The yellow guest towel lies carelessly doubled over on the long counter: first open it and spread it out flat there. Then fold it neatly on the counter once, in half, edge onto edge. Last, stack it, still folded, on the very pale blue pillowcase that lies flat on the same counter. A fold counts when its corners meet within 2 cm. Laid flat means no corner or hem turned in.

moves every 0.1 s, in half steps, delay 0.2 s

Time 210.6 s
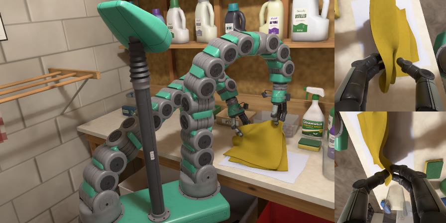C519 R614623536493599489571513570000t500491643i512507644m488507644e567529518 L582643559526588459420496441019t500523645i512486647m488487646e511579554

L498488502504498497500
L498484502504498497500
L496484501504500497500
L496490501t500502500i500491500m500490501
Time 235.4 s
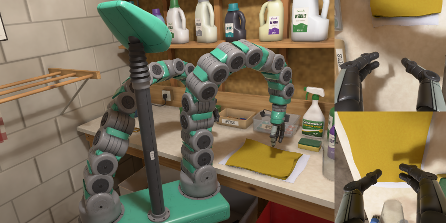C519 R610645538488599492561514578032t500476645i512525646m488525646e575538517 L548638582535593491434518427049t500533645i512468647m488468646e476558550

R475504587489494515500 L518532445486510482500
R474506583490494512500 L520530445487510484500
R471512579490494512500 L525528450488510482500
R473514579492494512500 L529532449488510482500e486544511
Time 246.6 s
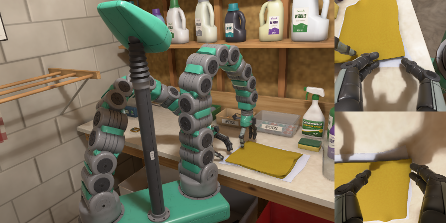C519 R589661569501600502568498573085t500448646i512550647m488550647e559543540 L556662546558574466430525434049t500533645i512468647m488468646e468571553

R500510500 L500510500
R500508500500502500500 L500510500
R500504500
R500502500
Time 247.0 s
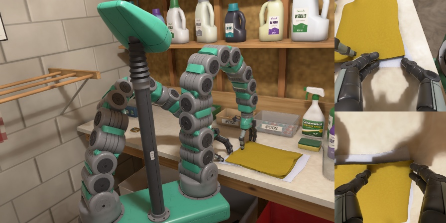C519 R589663569501600502568498573085t500448646i512550647m488550647e560544541 L556664546558574466430525433048t500533645i512468647m488468646e468573554

hold
Lt500501501
Rt500505500i500497500m500497500
Rt500507500i500495500m500495500
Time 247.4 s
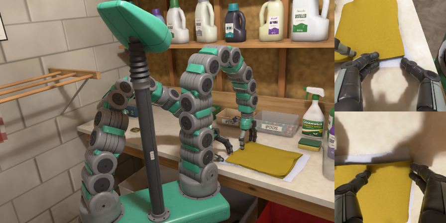C519 R589663569501600502569498573085t500448646i512550647m488550647e560544541 L556664546558574466430525433048t500533645i512468647m488468646e468573554

R503500504
R505500505t500504500i500495500m500495500
R505502505i500496500m500496500
hold
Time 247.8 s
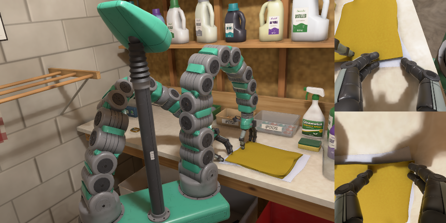C519 R590663570501600501569498573075t500453645i512546647m488546647e560544541 L556664546558574466430525433048t500533645i512468647m488468646e468573554

R503500504t500503500 Lt500502501
Rt500505500i500496500m500496500
Rt500518499i500486499m500486499
Rt500529495i500477497m500477497 L500506500
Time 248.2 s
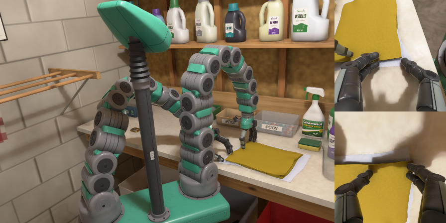C519 R590663571501600501569498573072t500454645i512543647m488543647e561544542 L556663546558574466430525433048t500533646i512468647m488468646e468573554

Rt500525495
Rt500515497i500486498m500486498
Rt500505500i500492500m500492500
Rt500500502i500496501m500496501 Lt500503500
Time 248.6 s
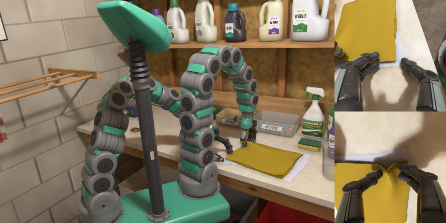C519 R590663571501600502569498573026t500479642i512522644m488523644e561544542 L556663546558574466430525433048t500532646i512468647m488468646e468573554

Rt500499502i500498501
Rt500496503i500503502m500502502
R502502502t500478506i500521505m500520505
R503502504t500460505i500541504m500540504
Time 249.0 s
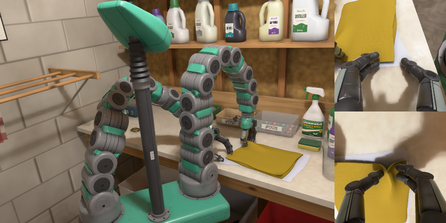C519 R590663571502600502569498573025t500478644i512520646m488521646e561544542 L556664546558574466430525433048t500533645i512468647m488468646e468573554

R503502504t500454500i500547500m500547500
R503502504t500459495i500541495m500543495 Lt500503501
Rt500468492i500525495m500527494
R502504502t500477490i500510497m500510497
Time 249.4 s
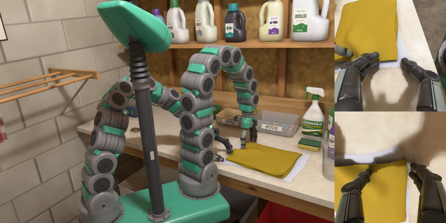C519 R591663571501600501569498573112t500436648i512565649m488565649e561544542 L556664546558574466430525433048t500533645i512468647m488468646e468573554

R503502504t500487494i500501500m500502500
R503500504t500495497m500498501
R503500504t500506503
R505500503t500510505
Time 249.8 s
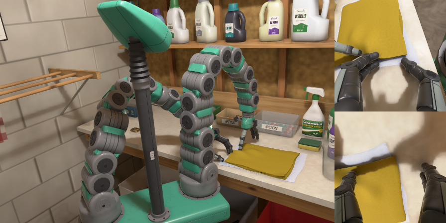C519 R591663572501600502569498573126t500414640i512575646m488575646e562545543 L556664546558574466430525433048t500533645i512468647m488468646e468573554

Rt500509505 Lt500504501
R503496504t500506503
R503492504t500504502
R500484502
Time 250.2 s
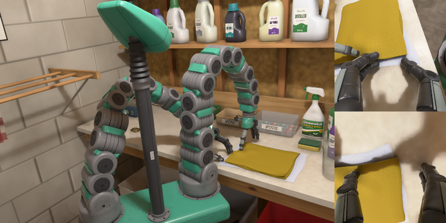C519 R592663572501600502569498573126t500423645i512574647m488574647e562544543 L556663546558574466430525433048t500533645i512468647m488468646e468573554

R500476500
R500468500t500499500
R500464500t500499500
R500464500
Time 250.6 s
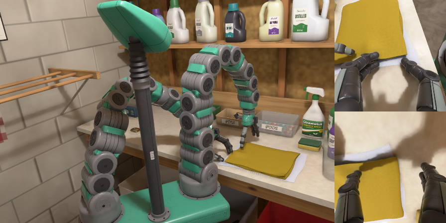C519 R592658573502600502569497573126t500425646i512574647m488574647e560542541 L556663546558574466430525433048t500533645i512468647m488468646e468573554

R500470500
R498478498
hold
hold
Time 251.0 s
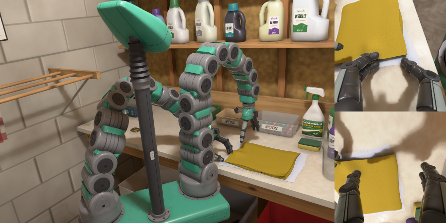C519 R592651573502600502569497573126t500425646i512574647m488574647e557539539 L556663546558574466430525433048t500533645i512468647m488468646e468573554

hold
hold
R511484485 L498490502
R522466467502500502500 L497472507t500504501
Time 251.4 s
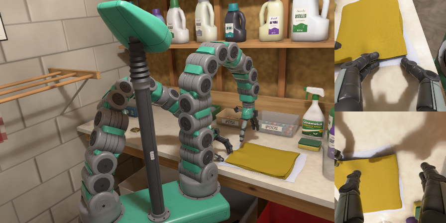C519 R592651573501600502569498573126t500425646i512574647m488574647e557538539 L556663546558574466430525433048t500533645i512468647m488468646e468573554

R531452449 L505460525502500502500t500500499
R536444434 L517458545503498504500t500498499
R537446421500500502500 L531466565503496505500t500497499
R538452413 L541476573503494505500
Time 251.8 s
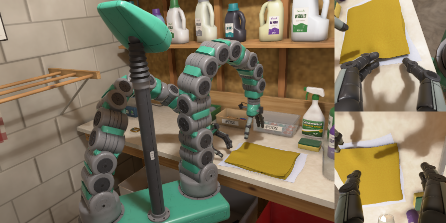C519 R598641562501600503569497573126t500425646i512574647m488574647e558534526 L557656551557575467430525433051t500535646i512468647m488468646e469568553

R535458409500498500500 L550488578505494505500
R537458409e497488433 L558498574507494505500
R536462405500500500500 L561506569505494505500
R536466403500500498500 L563508569505494505500
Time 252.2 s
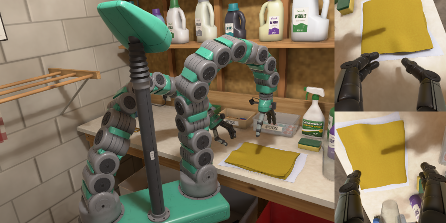C519 R606631543501600505568496573126t500425646i512574647m488574647e558531509 L568653568554579471431523432049t500534645i512468647m488468646e483570555

R534470403 L566512562507496505500
R531474402500498498500 L564518552505496503500
R533480402499498496500 L551524539
R532484408499500496500 L537528521
